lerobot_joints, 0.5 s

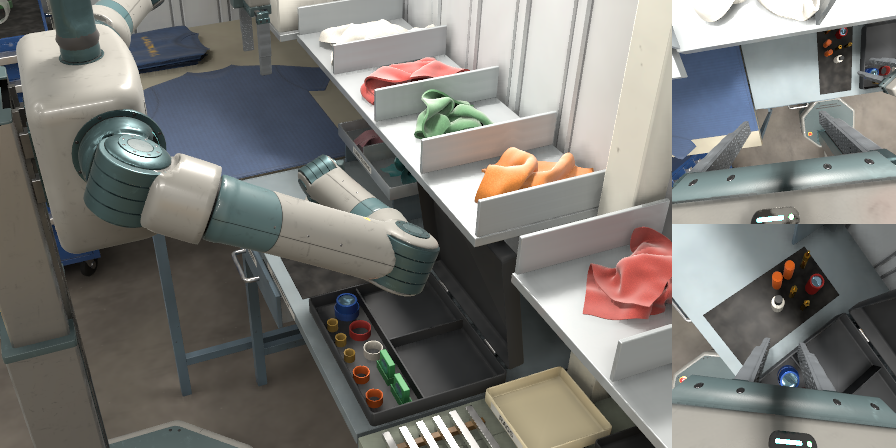R joints 66 18 -98 113 45 -77 55, 509 44 95, 27 19 -94, 70 -71 6, 52. L joints 72 70 -47 125 101 -115 55, 439 408 417, 0 0 -100, 0 -100 0, 128. Torso joints 783. Base. Camera 7 -1286 1191, 28 77 -58, 94 -35 -2
{"right_j1.pos": 65.9, "right_j2.pos": 18.0, "right_j3.pos": -98.0, "right_j4.pos": 112.6, "right_j5.pos": 45.0, "right_j6.pos": -76.8, "right_j7.pos": 55.2, "right_grip.pos": 40, "left_j1.pos": 72.3, "left_j2.pos": 70.4, "left_j3.pos": -46.6, "left_j4.pos": 125.2, "left_j5.pos": 101.0, "left_j6.pos": -115.0, "left_j7.pos": 55.0, "left_grip.pos": 100, "t1.pos": 783.5, "forward.pos": 0.0, "left.pos": 0.0, "turn_left.pos": 0.0}

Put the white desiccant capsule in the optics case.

{"right_j1.pos": 61.5, "right_j2.pos": 10.6, "right_j3.pos": -94.6, "right_j4.pos": 108.5, "right_j5.pos": 36.4, "right_j6.pos": -87.3, "right_j7.pos": 77.4, "right_grip.pos": 40, "left_j1.pos": 72.2, "left_j2.pos": 70.4, "left_j3.pos": -46.6, "left_j4.pos": 125.3, "left_j5.pos": 101.0, "left_j6.pos": -114.9, "left_j7.pos": 55.0, "left_grip.pos": 100, "t1.pos": 783.8, "forward.pos": 0.1, "left.pos": 0.0, "turn_left.pos": 0.0}
